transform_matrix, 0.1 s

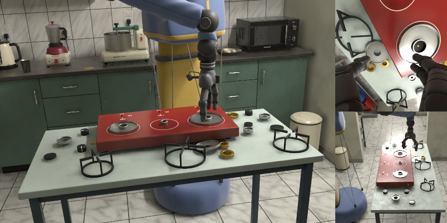R 794 -305 143, 0 0 -100, -73 69 1, 111, tips 0 -67 177, 15 66 178, -15 66 178. Base. Camera 1953 -950 632, -87 35 -34, 39 92 -5
matrix: -0.689 -0.725 -0.004 0.794 -0.725 0.689 0.003 -0.305 0.001 0.005 -1.000 0.143; gripper: 0.111; thumb: 0.000 -0.067 0.177; index: 0.015 0.066 0.178; middle: -0.015 0.066 0.178
base: 0.000 0.000 0.000

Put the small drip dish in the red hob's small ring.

matrix: -0.559 -0.829 0.003 0.798 -0.829 0.559 0.005 -0.306 -0.006 0.001 -1.000 0.143; gripper: 0.114; thumb: 0.000 -0.069 0.177; index: 0.015 0.068 0.178; middle: -0.015 0.067 0.178
base: 0.000 0.000 -0.001
